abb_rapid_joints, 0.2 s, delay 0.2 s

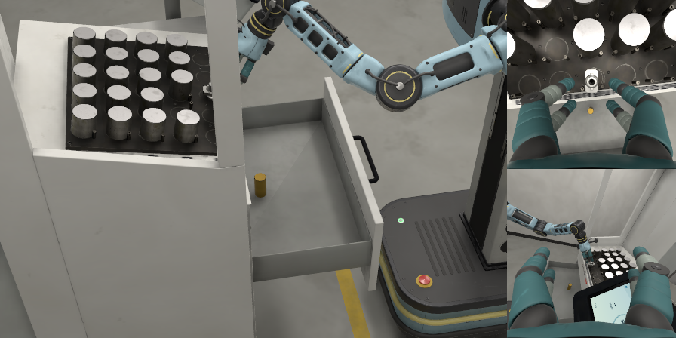R joints 56 52 -5 73 129 -92 21, 518 -314 616, 24 97 -7, 92 -21 33, 112, tips 19 -66 131, 19 66 131, -19 66 131, -19 -66 131. L joints 67 8 -46 72 30 -90 123, 669 58 378, 57 -4 -82, -11 -99 -3, 46, tips 19 31 131, 19 -31 131, -19 -31 131, -19 31 131. Torso joints 689. Camera 791 1506 1484, -9 -71 -70, -99 15 -3
T_ROB_R: MoveAbsJ [55.9,51.8,-4.8,73.1,128.8,-92.2,21.3], vmax, fine, tool0;
T_ROB_R: g_MoveTo 111.7;
T_ROB_R: Set_thumb [18.6,-65.8,131.2];
T_ROB_R: Set_index [18.6,65.7,131.2];
T_ROB_R: Set_middle [-18.6,65.7,131.2];
T_ROB_R: Set_ring [-18.6,-65.7,131.2];
T_ROB_L: MoveAbsJ [67.2,7.8,-45.8,72.5,29.6,-89.8,123.4], vmax, fine, tool0;
T_ROB_L: g_MoveTo 45.9;
T_ROB_L: Set_thumb [18.6,31.2,131.2];
T_ROB_L: Set_index [18.6,-31.0,131.3];
T_ROB_L: Set_middle [-18.6,-31.0,131.3];
T_ROB_L: Set_ring [-18.6,30.9,131.3];
Set_torso [689.2];

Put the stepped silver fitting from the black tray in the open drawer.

T_ROB_R: MoveAbsJ [55.8,51.8,-4.7,73.2,128.8,-92.2,21.2], vmax, fine, tool0;
T_ROB_L: MoveAbsJ [64.2,8.2,-47.7,70.2,28.8,-84.1,123.1], vmax, fine, tool0;
T_ROB_L: Set_index [18.6,-31.4,131.4];
T_ROB_L: Set_middle [-18.6,-31.4,131.4];
T_ROB_L: Set_ring [-18.6,31.2,131.4];
